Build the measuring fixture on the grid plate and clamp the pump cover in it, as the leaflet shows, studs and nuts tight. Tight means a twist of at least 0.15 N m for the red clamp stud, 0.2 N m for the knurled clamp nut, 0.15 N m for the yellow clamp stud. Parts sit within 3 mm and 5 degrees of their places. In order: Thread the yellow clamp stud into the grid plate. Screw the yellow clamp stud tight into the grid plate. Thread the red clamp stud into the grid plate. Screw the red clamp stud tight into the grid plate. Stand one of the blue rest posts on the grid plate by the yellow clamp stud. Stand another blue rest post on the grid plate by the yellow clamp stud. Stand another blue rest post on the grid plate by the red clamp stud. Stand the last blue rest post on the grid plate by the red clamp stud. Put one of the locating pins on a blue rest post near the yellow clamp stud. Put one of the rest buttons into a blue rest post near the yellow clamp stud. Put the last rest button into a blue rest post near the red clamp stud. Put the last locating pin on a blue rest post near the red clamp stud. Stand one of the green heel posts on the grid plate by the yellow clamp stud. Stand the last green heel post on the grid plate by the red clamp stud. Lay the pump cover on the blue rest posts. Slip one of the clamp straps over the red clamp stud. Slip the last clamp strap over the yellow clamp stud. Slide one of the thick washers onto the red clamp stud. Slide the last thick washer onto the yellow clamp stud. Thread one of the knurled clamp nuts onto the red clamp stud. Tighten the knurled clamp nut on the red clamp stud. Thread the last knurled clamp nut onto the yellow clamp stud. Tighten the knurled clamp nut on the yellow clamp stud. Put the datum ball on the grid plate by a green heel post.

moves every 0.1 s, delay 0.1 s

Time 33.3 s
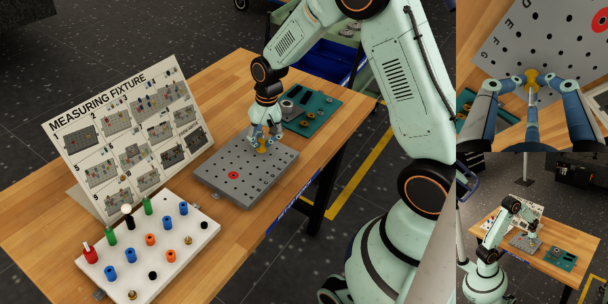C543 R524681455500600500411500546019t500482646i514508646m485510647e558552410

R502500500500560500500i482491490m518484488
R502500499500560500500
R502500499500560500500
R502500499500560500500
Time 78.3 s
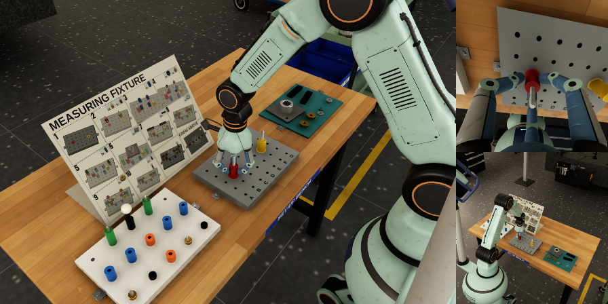C543 R502682428500600500581500559028t500477647i519512646m481511646e548551398

R500500500500441500500i501500500
R500500500500441500500
R500500500500443500500
R500500500500443500500
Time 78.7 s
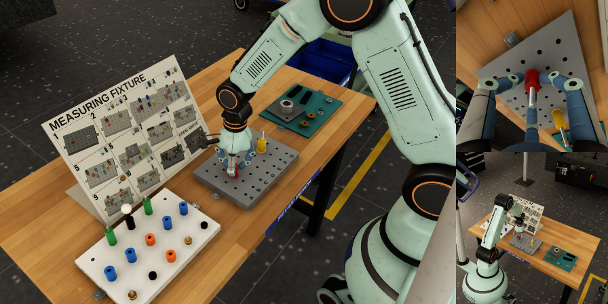C543 R502682428500600500505500600030t500476647i520512646m480512646e548551398

R500500500500442500500
R500500500500441500500
R500500500500441500500
R500500500500445500500
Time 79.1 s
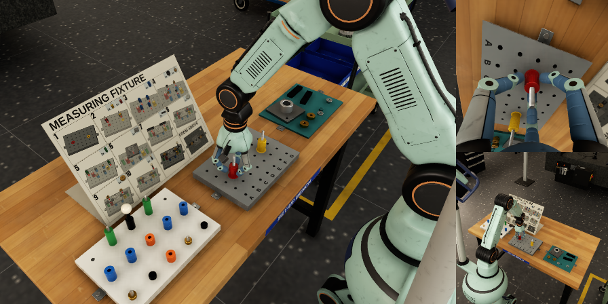C543 R502682428500600500419500559030t500476647i520512646m480512646e548551398

R500500500500467500500
R500500500500488500500
hold
hold
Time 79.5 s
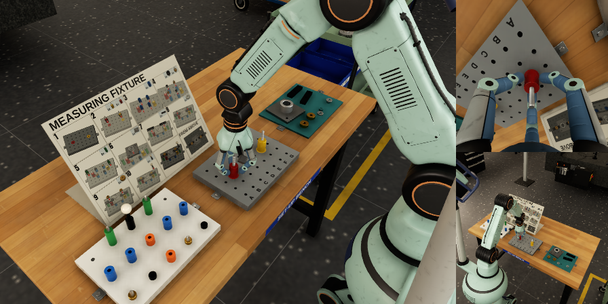C543 R502682428500600500406500533030t500476647i520512646m480512646e548551398

Rt500506499i497498500m504498500
hold
R501500500t500505500i497498500m504498500
R501500500500502500500i497498500m504497500
R500500500500508500500t500499500i497498500m500499500
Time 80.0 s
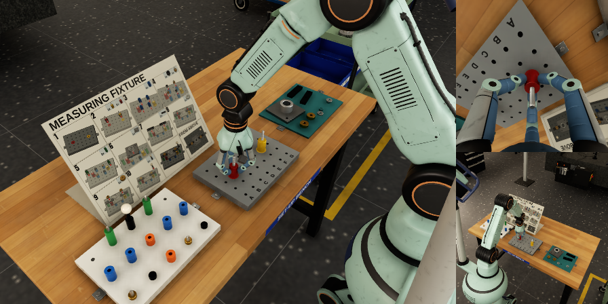C543 R502682428500600500406500533023t500481647i517510646m483511647e548551398

R500500500500516500500i499499501
R500500500500533500500t500509496i491496495m510493494
R500500500500548500500t500516493i483491490m519489489
R500500500500554500500t500514494m517490490
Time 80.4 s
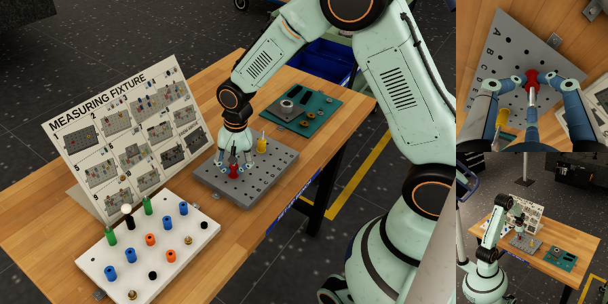C543 R502682428500600500431500572020t500483646i516508646m484510646e548551398

R500500500500557500500t500514493i482491489m519488489
R500500500500556500500t500516492i479490487m521486487
R501500500500555500500t500518491i476489485m523484485
R501500500500546500500t500520489i474488483m524483483
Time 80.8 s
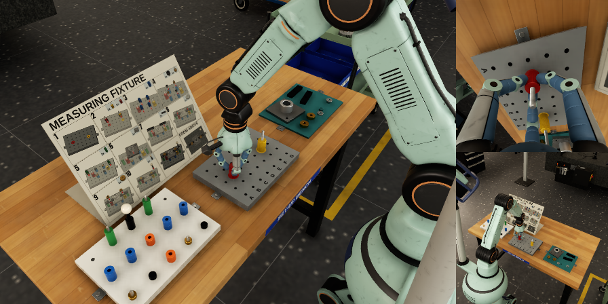C543 R502682428500600500497500600019t500484646i516507646m485510646e548551398

R501499500500537500500
R501499500500531500500
R501500500500530500500i474489483
R501500500500530500500
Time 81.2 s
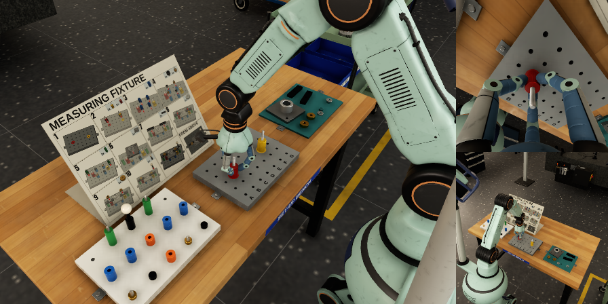C543 R502682428500600500555500583018t500484646i516507646m486510646e548552398

R501499500500530500500
R501499500500530500500
R501500500500530500500
R501499500500530500500
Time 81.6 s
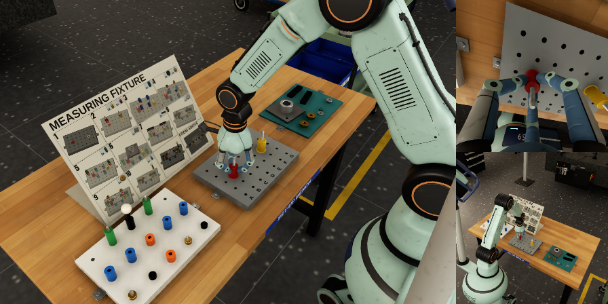C543 R502682428500600500586500550018t500484646i516507646m486510646e548552398

R501499499500530500500i473490483m523482483
R502499499500530500500
R502499499500529500500
R501499499500530499500
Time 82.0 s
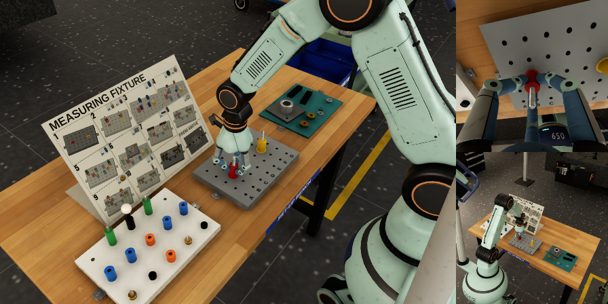C543 R502682428499600500600501508018t500484646i516507646m485510646e548551398

R501499499500530499500
R501499499500531500500
R502499499500528500500
R502499499500517500500
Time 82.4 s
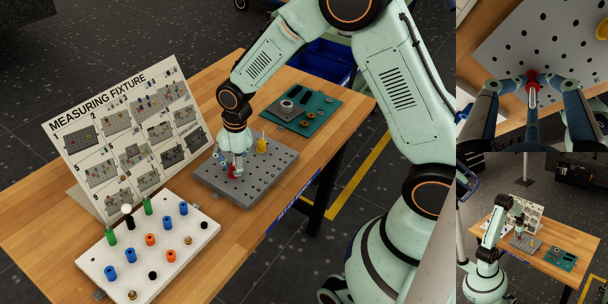C543 R502682428500600500595500469018t500484646i516507646m486510646e548552398

Ri473492484
hold
Ri472493484m521481484
R500500500500500500500
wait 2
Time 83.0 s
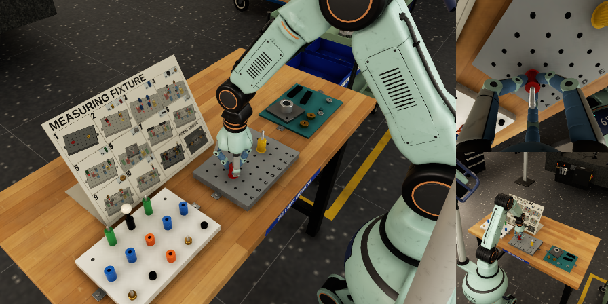C543 R502682428499600500592501460018t500484646i517507646m486511646e548552398

Rt501520489i472493484m521480484
Rt501517491i475493487m519483487
R501499499500496499500t500507497i489497496m508492496
R502499499500489499500t500499500i501500500m499500500
R502500499500474500500t500497500i502501500m498502500
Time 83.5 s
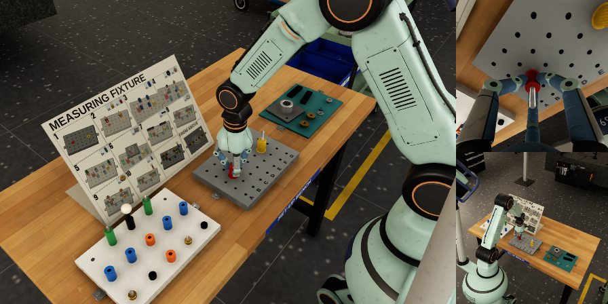C543 R502682428500600500593500462019t500483646i517507646m486511646e548552398

R501500499499460500500t500497499i503502499m497503499
R500500500500452500500
R500500500500450500500i502501500m498501500
R500500500500450500500i501500500
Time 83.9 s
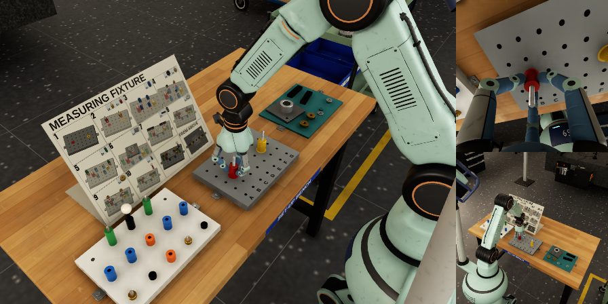C543 R502682428500600500599500514026t500479646i519508646m483513646e548551398

R500500500500451500500t500499501i500502501m498500501
R500500500500450500500t500498501i500502501m498499501
R500500499500452500500t500498501i500502501
R500500500500468500500i500502500
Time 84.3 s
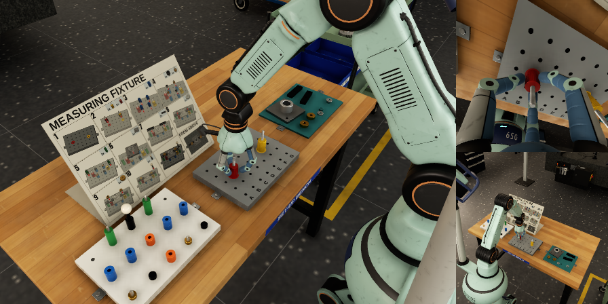C543 R502682428500600500563500578029t500478646i520510646m481513646e548551398

R500499500500487500500i500501500m499500500
Rt500499500
R500500500
Rt500503500i497498500m503498500
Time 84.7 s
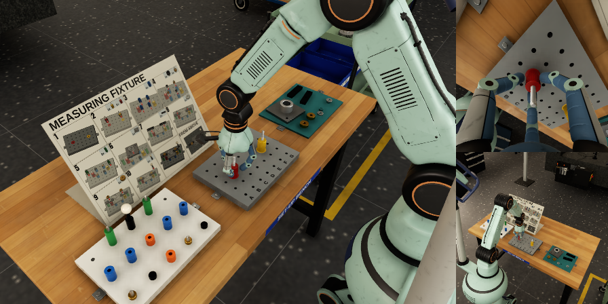C543 R502682427500600500538500593031t500476646i520512646m480512647e548551398

Rt500504500i496498500m504497500
Rt500504500i496498500m504497500
Rt500504500i499500500m504497500
R500500500500501500500t500504500m504497500
R500500500500510500500t500505500m501500500
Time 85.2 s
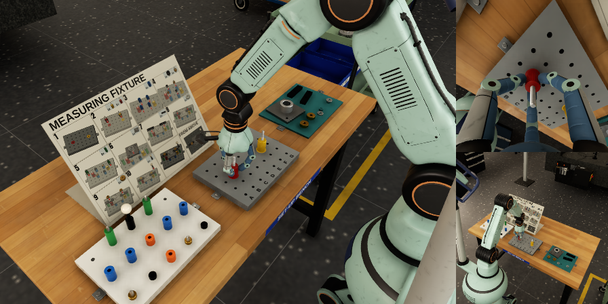C543 R502682428500600500538500592023t500481647i518510647m484509647e548551398

R500500501500522500500t500505497i490494495m508495495
R500501501500529500500t500512494i481489490m517490490
R499501501500530500500t500518490i474486484m524486484
R499500500500530500500t500520489i473488483m523485484
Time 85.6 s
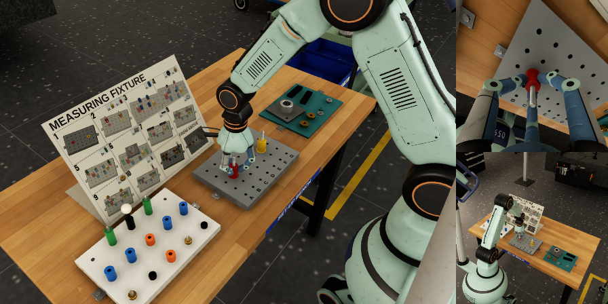C543 R502682428500600500562500579020t500482646i518508646m486509646e548551398

R499500501500530500500i471489483m521484484
R499500501500531500500i470491483m520481484
R500499501500530500500i470494483m519479484
R500499501500524500500
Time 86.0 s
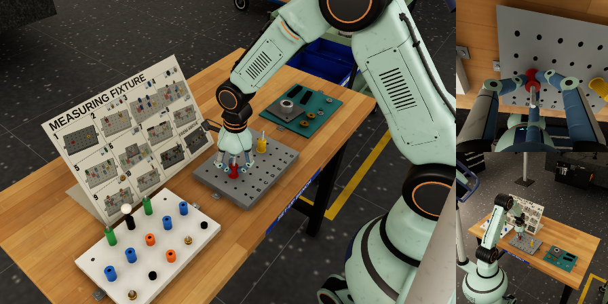C543 R502682427500600500592500539018t500483646i519504646m490512645e548552398

R500499501500516500500i468497483m517477484
R500499501500511500500
R500500500500496500500i468498483m516476484
Rt501519489i467499483m516475484
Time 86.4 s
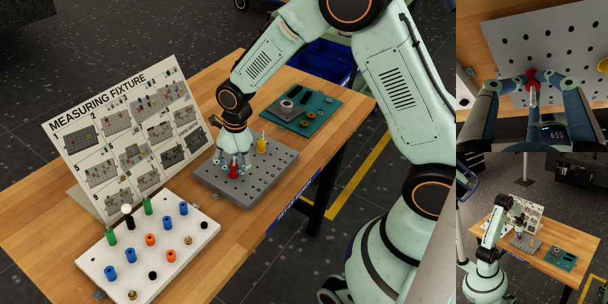C543 R502682427500600499598500519018t500483646i519503645m490512645e548552398

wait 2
Rt501519489i467499483m516474483
Rt500511495i482495492m510485492
R501499500t500501500i498500500m501498500
R501498500t500498500i502501500m499501500
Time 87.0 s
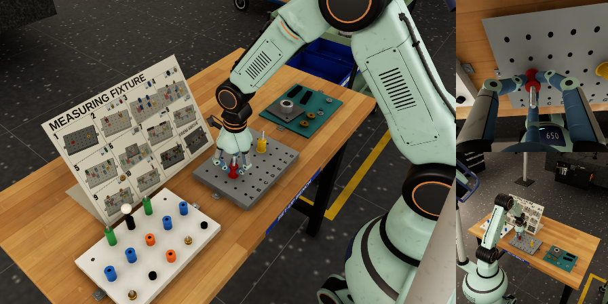C543 R502682427500600499597500526020t500483646i519504646m488511646e548552398

R500498500t500496500i503503500m497502500
R500493500t500493500i505506500m492504500
R499484500t500492500i505508500m490503500
R496474496500497500500t500495500i502506500m492501500
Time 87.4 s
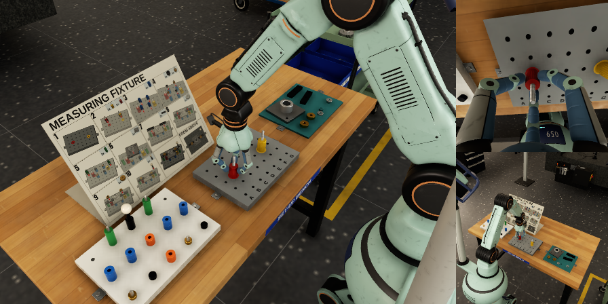C543 R502680427500600499597500526030t500477646i523508646m483514646e549551398

R491466490500491500500i500504500
R487468486500481500500
R485478484500469500500i499501500
R486490485500461500500
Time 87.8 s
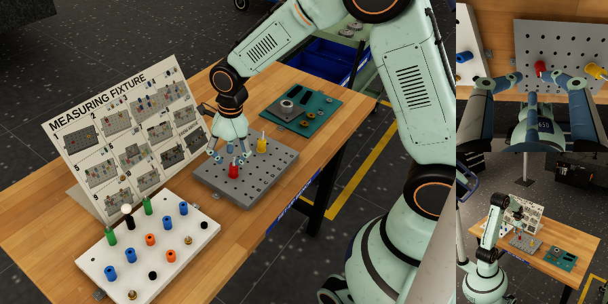C543 R497666422500600500585500552038t500473646i524513646m477514646e554545391

R486496486500457500500
R487499487499456500500
R488501488499456499500
R488502489500457500500
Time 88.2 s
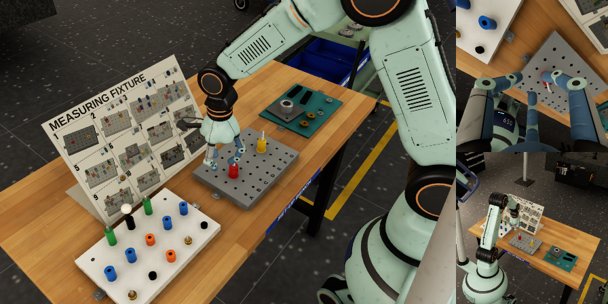C543 R492665417501600500544500590038t500473646i524514646m477514646e552546390

R489502489500456500500
R490502489500457500500
R490502490499457500500
R489502490499457500500
